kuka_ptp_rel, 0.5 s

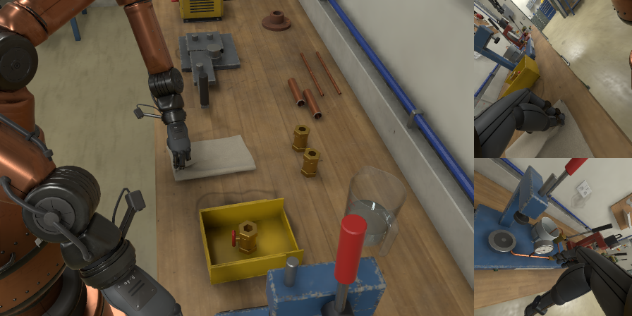R joints -34 51 -21 84 -38 23 50, 614 3 276, 0 0 -100, 100 0 0, 81, tips 13 -10 103, 18 89 104, 3 90 105, -11 90 102. L joints 96 49 30 117 31 15 -144, 235 424 25, 0 -1 -100, -84 54 0, 0, tips 12 -35 106, 20 -38 104, 7 -43 107, -8 -36 47. Torso joints 265. Camera 844 -148 827, -43 59 -69, 80 59 1

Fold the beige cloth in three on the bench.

R: PTP_REL {A1 0.06, A2 0.06, A3 0.06, A4 -0.11, A5 0.03, A6 0.05, A7 -0.06}
L: PTP_REL {A1 0.99, A2 0.05, A3 0.89, A4 0.80, A5 0.84, A6 -1.10, A7 0.05}
